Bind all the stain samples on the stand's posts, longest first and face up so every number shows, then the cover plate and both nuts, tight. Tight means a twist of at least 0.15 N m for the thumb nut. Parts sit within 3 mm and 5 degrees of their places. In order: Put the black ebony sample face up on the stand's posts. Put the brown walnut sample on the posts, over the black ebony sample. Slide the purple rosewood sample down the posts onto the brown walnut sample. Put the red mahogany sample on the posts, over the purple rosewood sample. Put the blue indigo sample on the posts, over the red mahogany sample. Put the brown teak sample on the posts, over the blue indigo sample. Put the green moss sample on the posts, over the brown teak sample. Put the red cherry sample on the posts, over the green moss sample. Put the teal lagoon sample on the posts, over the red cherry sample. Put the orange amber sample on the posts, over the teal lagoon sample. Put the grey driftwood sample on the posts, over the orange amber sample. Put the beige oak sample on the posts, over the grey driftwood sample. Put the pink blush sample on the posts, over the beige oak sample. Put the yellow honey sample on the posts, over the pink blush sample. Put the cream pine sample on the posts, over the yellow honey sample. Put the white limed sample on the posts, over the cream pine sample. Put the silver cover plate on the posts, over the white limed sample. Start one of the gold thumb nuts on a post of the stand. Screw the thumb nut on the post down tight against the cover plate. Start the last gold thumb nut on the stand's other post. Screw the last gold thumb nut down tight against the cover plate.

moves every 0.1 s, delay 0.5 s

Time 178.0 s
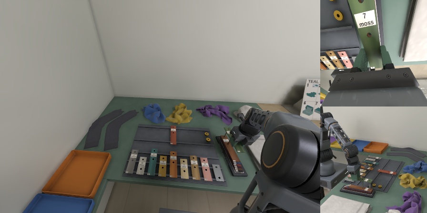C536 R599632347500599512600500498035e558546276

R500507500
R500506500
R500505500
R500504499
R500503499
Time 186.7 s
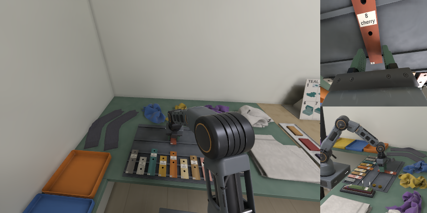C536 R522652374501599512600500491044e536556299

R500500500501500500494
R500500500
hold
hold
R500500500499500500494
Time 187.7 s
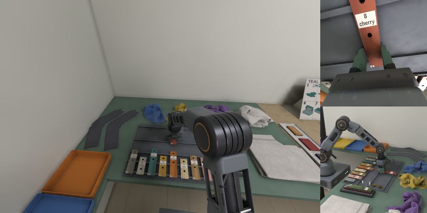C536 R522655374501599513600500491038e536556300

hold
R500495500
R501490500
R502482499
R505477498
R512472496
R520472494
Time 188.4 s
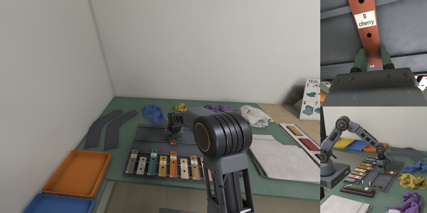C536 R522654374501599513600500491035e536556300

R530478490500499500500
R538486487
R544490486500499500500
R546491486499498500500
R546491484
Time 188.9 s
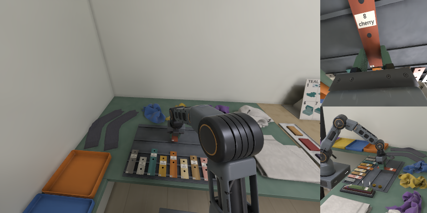C536 R524645373501599513600500491035e538553294

R545490483500499499500
R545490484500499499500
R547491485
R548491484500499500500
R548490483500498499500
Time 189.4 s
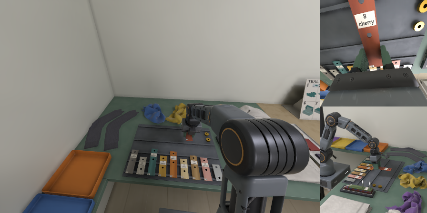C536 R544636366500599513600501494035e545548285

R547492485
R546495488500499499500
R542498489500499500500
R537500489
R530502490
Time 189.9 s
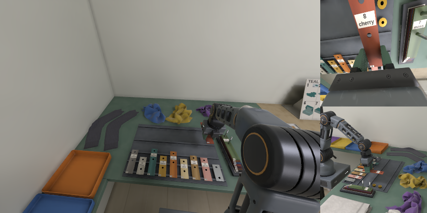C536 R569631358500599513600501496035e551545277

R524503491
R515504494
R508506496
R503506498
R501504500
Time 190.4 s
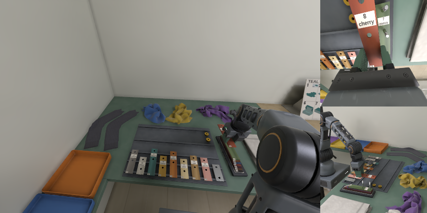C536 R592629351500599513600501498035e556545275

hold
hold
hold
hold
R499501500
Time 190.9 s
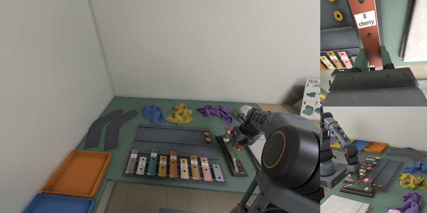C536 R599631347500599513600500498035e558546276

R500502500
R500504500
R500505500
R500505500
R501505501
R501506500
R500506500
